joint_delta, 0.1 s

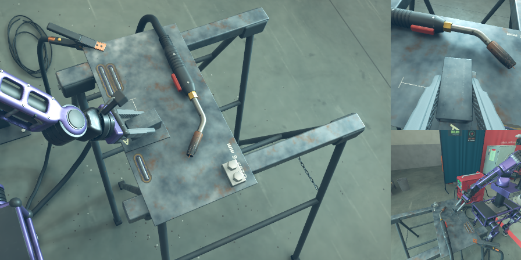R joints -50 55 -47 107 140 26 72, 663 136 863, 74 9 -67, 12 -99 1, 40. Torso joints 92. Camera 478 -248 1754, 30 33 -90, 90 -41 15

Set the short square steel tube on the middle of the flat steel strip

R489526497492548463518490
